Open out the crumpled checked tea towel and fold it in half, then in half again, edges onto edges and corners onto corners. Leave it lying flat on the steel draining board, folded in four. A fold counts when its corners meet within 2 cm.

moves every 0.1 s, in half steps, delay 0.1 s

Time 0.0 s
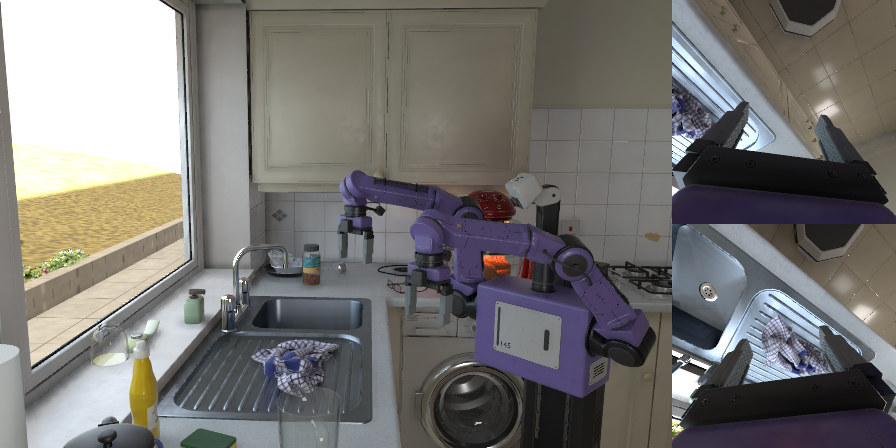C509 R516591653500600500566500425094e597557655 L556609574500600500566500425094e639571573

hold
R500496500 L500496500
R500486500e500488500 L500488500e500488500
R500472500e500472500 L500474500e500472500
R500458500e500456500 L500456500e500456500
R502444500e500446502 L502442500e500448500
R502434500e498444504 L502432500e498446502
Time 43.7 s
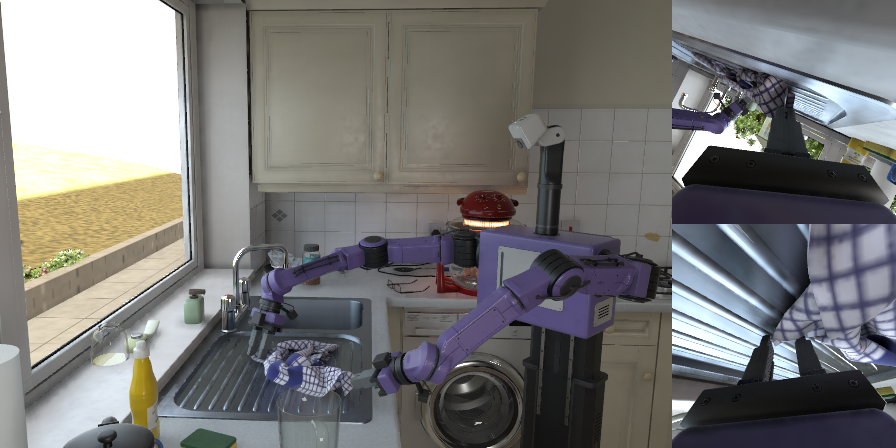C509 R445658632475592469578500438032e532591686 L512645563427544552457528414002e622575548

R500510500502500500490
R500510502
R500512502502500500494
R498512502500500498495
R498512502500500498495
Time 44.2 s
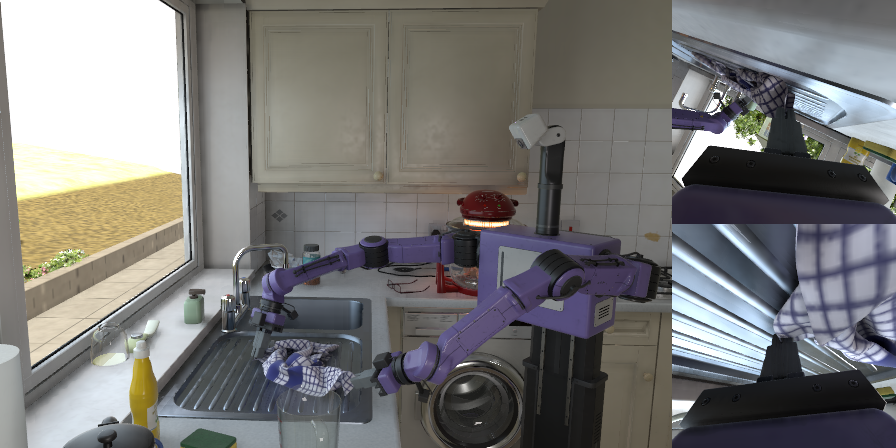C509 R445658632475592469578501438002e532591686 L512645563427544552457528414002e622575548

hold
R500510502
hold
hold
hold
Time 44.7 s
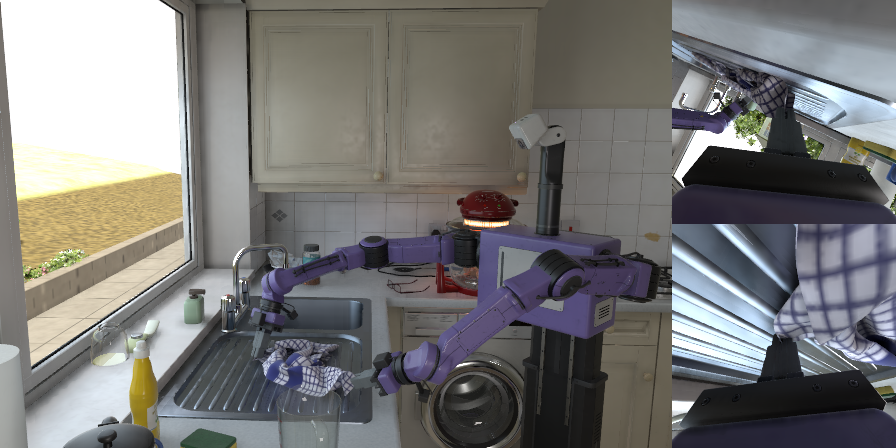C509 R445658632475592469578500438002e532591686 L512645563427544552457528414002e622575548

hold
hold
R506486506502498500500 L500488500e506492492
R512462510 L500476498498502500500
R520434516 L504458496492504504500
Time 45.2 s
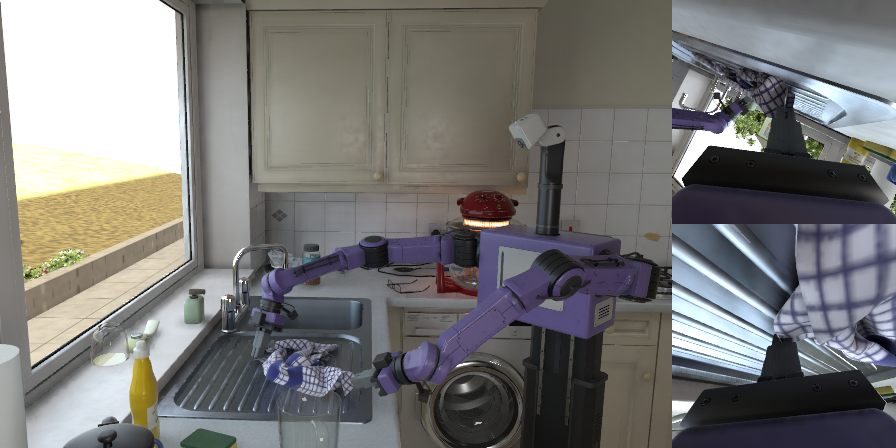C509 R445658632475592469578500438002e532591687 L512644563427544552457528414002e622575547

R528414518498496500500 L510442496486506506500
R538400522494494502500 L516424494474510510500
R544394524490492504500 L520412492466514512500
R548390526488492504500 L520406488458516514500
R552390528488490504500 L522404488456518516500e536414508
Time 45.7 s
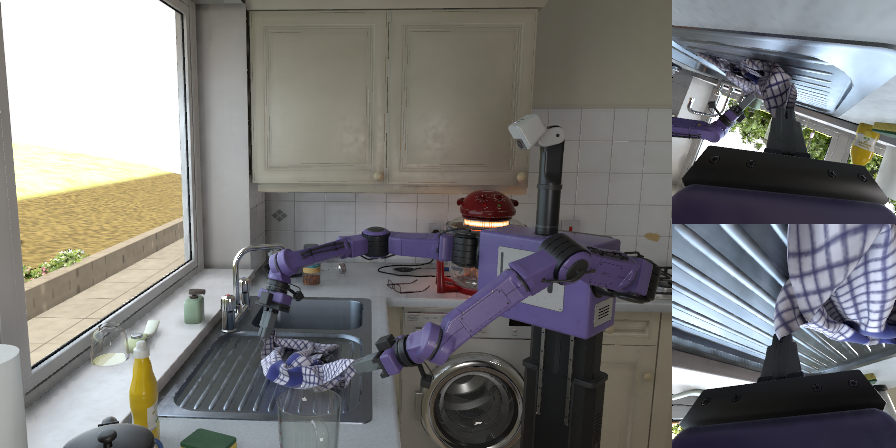C509 R450642636475591467580500440002e535585699 L514633562427546550452516414002e625564547

R562392532486488504500 L528406486456520516500e540420508
R570396535484486506500 L534410486456522516500e542424508
R578400539482486506500 L538414484456524514500e544428512
R580402541482484508500 L538414484458524514500e544432516
R580402541482484508500 L538414484458524514500e544436518
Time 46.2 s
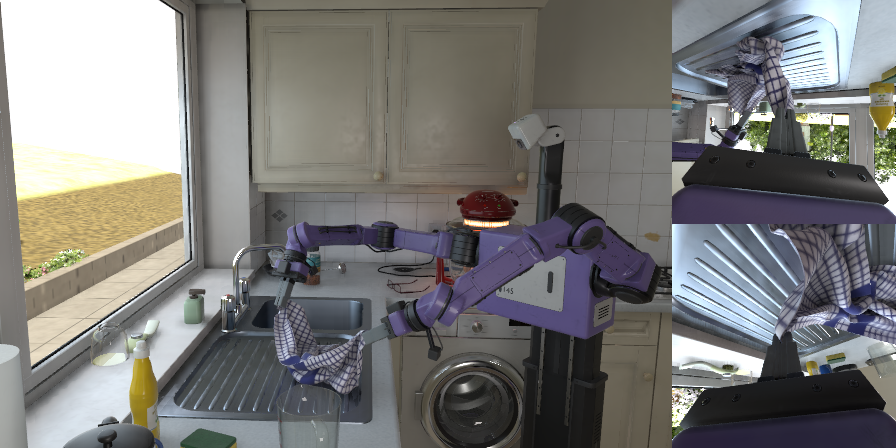C509 R464619643473585455585498447002e546583720 L520613559428553544439482423002e635545549

R580402541482484508500 L538416482458524514500e546440520
R580402541482484506500 L540416482456524514500e544440526
R580400541482484506500 L540416482456524514500e542442536
R580400541482484506500 L540416482456524514500e542446538
R580402541482484508500 L538416482458524514500e540450542
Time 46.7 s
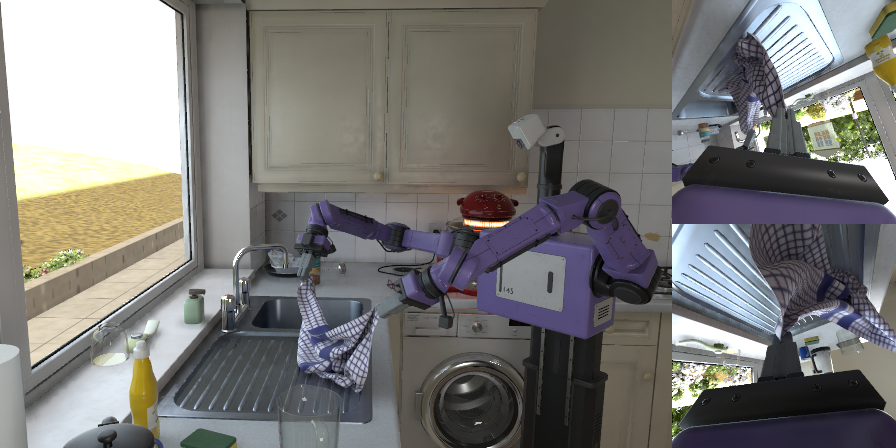C509 R480600651474577442590497456002e557588731 L528596555429558539431455443002e644533555

R580402543484484508500 L538416482458524514500e538454544
R582402543484484508500 L540416482458524514500
R586400543482484508500e540514526 L544412482458526512500
R592400543480486508500 L548406482458528510500e540464544
R598400545478486508500 L550402484458528508500e536466550
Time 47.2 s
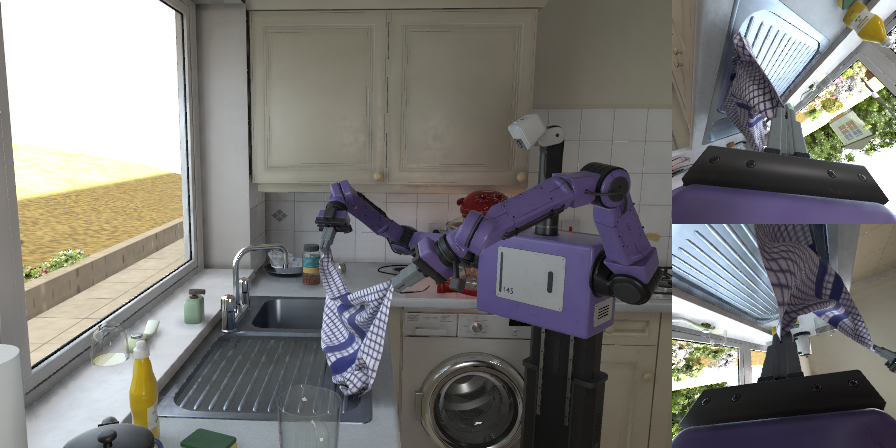C509 R494582659475569432593498464002e564591736 L535581552429561534430436468002e651526561

R600400547478486508500 L552402484458528506500e532470556
R600400547478486506500 L552402486458528506500e532474550
R600400547478486506500 L552402484458528506500e528478548
R600400545478486508500 L552402484458530506500e528482542
R596404543478488508500 L550406482460528506500e522486540
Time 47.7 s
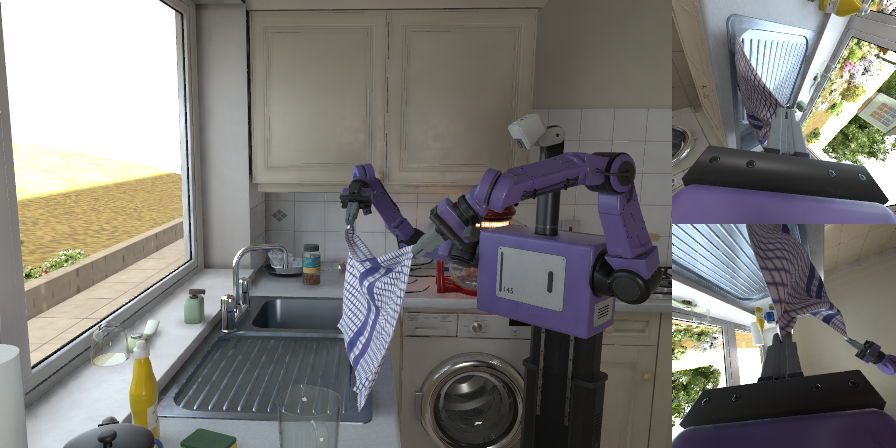C509 R513562668477557421596499472002e572595740 L545561549431567529431428502002e658520571

R570430531484490506500 L538432488470520506500e514492528
R540460520
R516484508 L506486498
hold
hold
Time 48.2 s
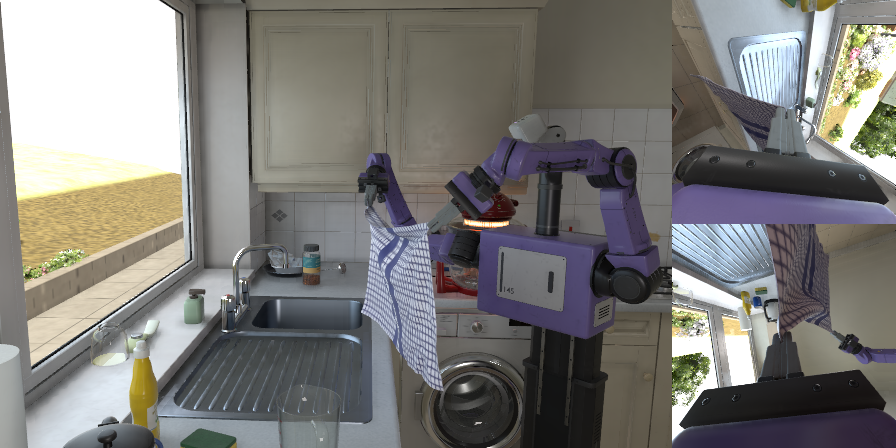C509 R526550673480548415597500477002e574596741 L552549547432569525435428524002e661518576

hold
hold
hold
R500498500 L502500500
R500498500
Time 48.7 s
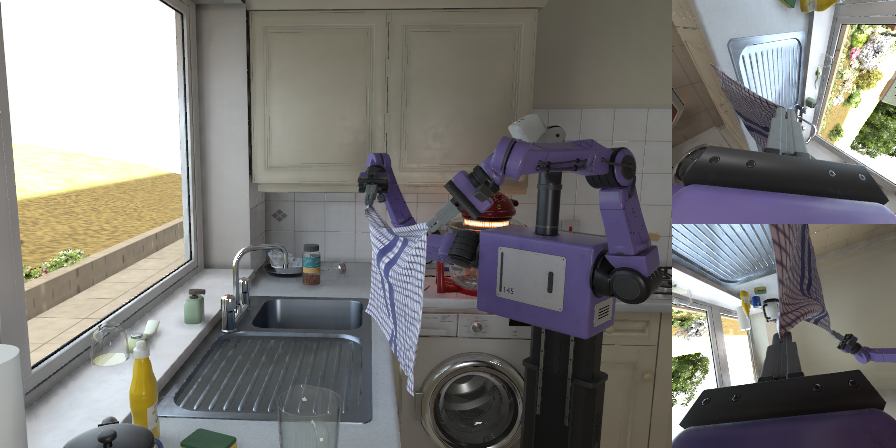C509 R526550673480548415597500477002e574596741 L552549547432569525435428524002e661518576

hold
L502498500
hold
hold
hold
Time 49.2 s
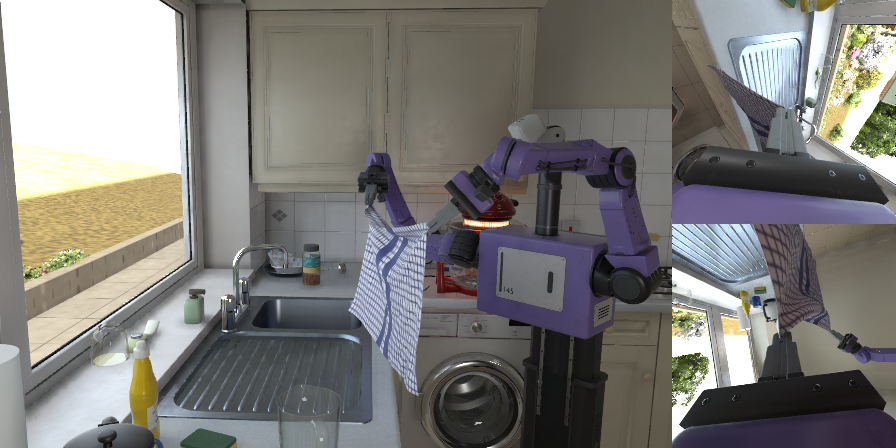C509 R526550673480548415597500477002e574596741 L552549547432569525435428524002e661518576

hold
hold
hold
hold
hold
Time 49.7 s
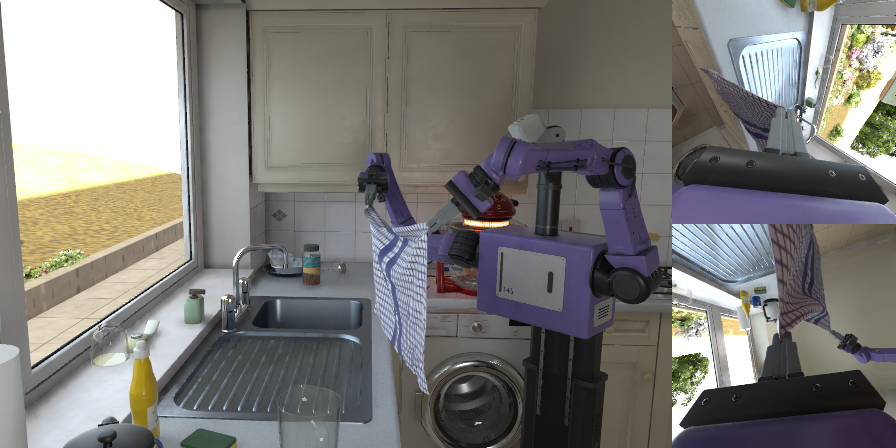C509 R526550673480548415597500477002e574596741 L552549547432569525435428524002e661518576

hold
hold
hold
hold
hold
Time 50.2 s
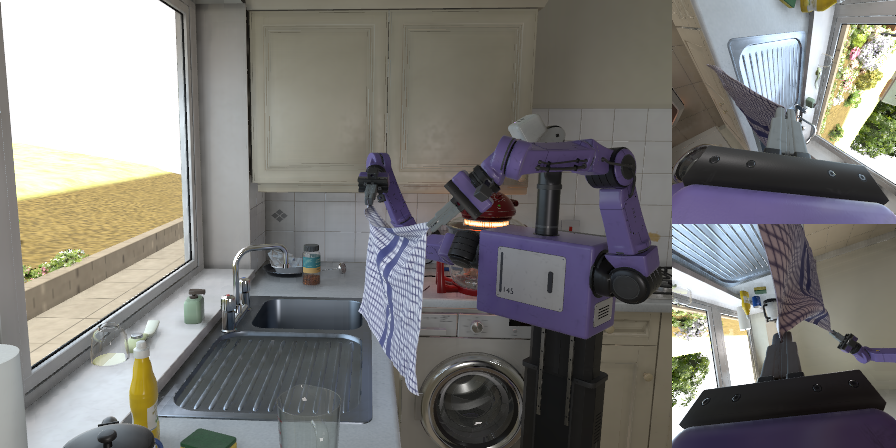C509 R526550673480548415597500477002e574596741 L552549547432569525435428524002e661518576

hold
hold
hold
hold
hold
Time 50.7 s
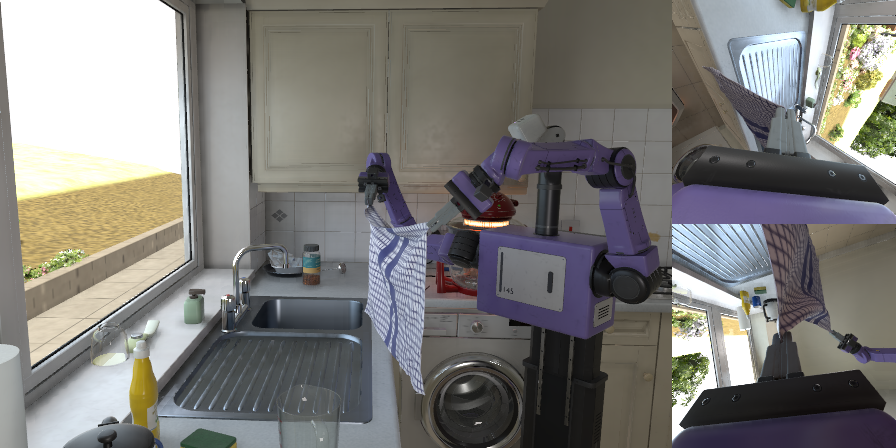C509 R526550673480548415597500477002e574596741 L552549547432569525435428524002e661518576

hold
hold
hold
hold
hold
